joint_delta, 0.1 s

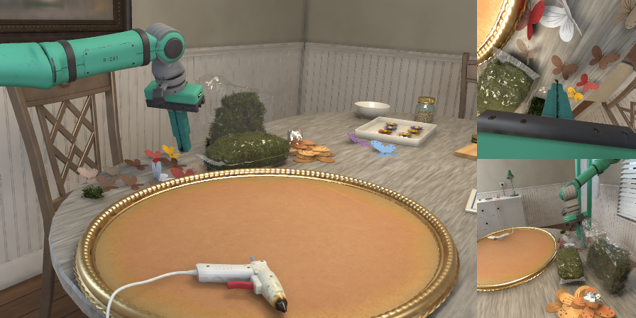R joints 91 59 -76 83 69 -78 -31, 557 -476 807, 38 11 -92, -28 96 0, 2. Camera -367 -1314 1143, 78 56 -28, 60 -80 4

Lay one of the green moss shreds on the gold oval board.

R516509511521502482522502
